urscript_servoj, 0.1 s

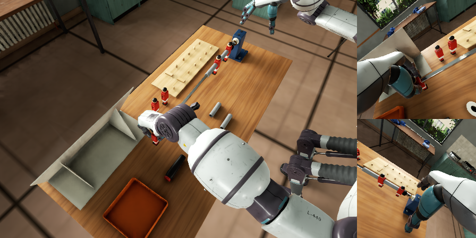R joints 112 32 -47 120 56 -116 63, 690 -75 1063, 0 0 -100, 100 0 0, 119, tips 21 -14 152, 30 130 154, 6 130 155. L joints -19 103 55 91 89 -53 15, 778 597 936, 1 0 -100, -100 -1 -1, 18, tips 22 -36 153, 34 -74 155, 9 -75 155. Torso joints 288. Camera 502 851 1619, 30 -45 -84, -82 -57 1
servoj([1.9582, 0.5653, -0.8241, 2.0870, 0.9776, -2.0190, 1.1005]) # right
rq_move(0) # right
set_thumb([0.021, -0.014, 0.152]) # right
set_index([0.030, 0.130, 0.154]) # right
set_middle([0.006, 0.130, 0.155]) # right
servoj([-0.3299, 1.7989, 0.9593, 1.5862, 1.5447, -0.9258, 0.2611]) # left
rq_move(216) # left
set_thumb([0.022, -0.036, 0.153]) # left
set_index([0.034, -0.074, 0.155]) # left
set_middle([0.009, -0.075, 0.155]) # left
set_torso([0.288])

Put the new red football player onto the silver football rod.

servoj([1.9572, 0.5658, -0.8241, 2.0882, 0.9774, -2.0187, 1.1010]) # right
servoj([-0.3384, 1.7982, 0.9707, 1.5991, 1.5355, -0.9300, 0.2747]) # left
rq_move(248) # left
set_thumb([0.023, -0.058, 0.147]) # left
set_index([0.032, -0.061, 0.151]) # left
set_middle([0.008, -0.063, 0.149]) # left
